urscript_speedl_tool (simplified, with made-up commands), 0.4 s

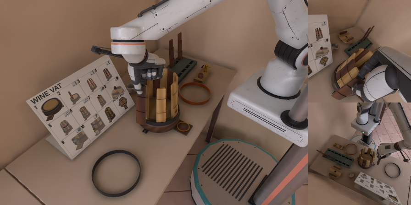R -48 499 617, -2 100 -2, 32 2 95, 0, tips 23 50 176, 24 77 179, 9 64 89, -14 61 79, -31 59 72. Camera 1533, 0 68 73, 100 0 0

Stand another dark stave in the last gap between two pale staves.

speedl(in_tool([-0.053, 0.048, 0.006, -0.02, 0.01, 0.09]), a=5)
rq_move(255)
set_thumb([0.000, 0.000, 0.000])
set_index([0.000, 0.000, 0.000])
set_middle([0.000, 0.000, 0.000])
set_ring([0.000, 0.000, 0.000])
set_little([0.000, 0.000, 0.000])
